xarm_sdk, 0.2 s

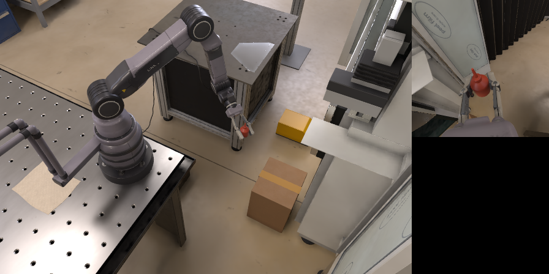R 383 230 161, 76 -49 -43, -54 -84 0, 29. Camera 631 -466 1043, -32 54 -78, 87 49 -1
arm.set_servo_cartesian([382.9, 229.9, 161.4, -179.9, -64.7, -32.5])
arm.set_gripper_position(269)

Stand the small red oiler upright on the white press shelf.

arm.set_servo_cartesian([402.6, 280.2, 162.5, -179.9, -64.7, -24.0])
arm.set_gripper_position(0)
